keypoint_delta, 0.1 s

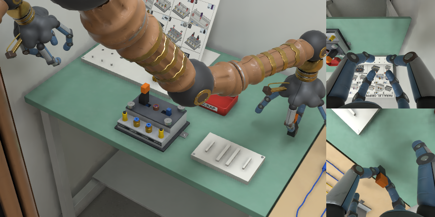R 401 1029 1107, -1 100 -1, 55 1 83, 17, tips 0 -19 178, 116 0 177, 0 18 178, -116 0 176. L -332 880 1279, 26 88 39, -94 33 -12, 50, tips 0 35 179, 35 0 179, 0 -35 179, -34 0 179. Base. Camera 1102, 0 66 75, 100 0 0

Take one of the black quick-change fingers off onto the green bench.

R498518500511501512495501488t500524485i500500500m500466476r500500500 L500500500503499501495502500t500500499i500500500m500500500r500500500 B500500500
